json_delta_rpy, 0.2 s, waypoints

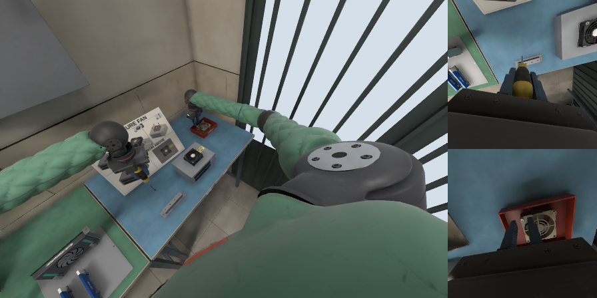R 901 -408 61, 0 0 -100, 28 -96 0, 22. L 557 18 260, 0 -1 -100, -22 -97 1, 29. Base. Head -38 50. Camera 127 -50 772, 50 -40 -77, -62 -79 1

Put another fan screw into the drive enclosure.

{"right": {"position": {"x": -0.5, "y": 0.3, "z": -5.0}}, "left": {"position": {"x": -0.1, "y": -0.1, "z": 0.3}, "grip": 0.00}, "base": {"forward": 0.0, "left": -0.1, "turn_left": 0.0}}
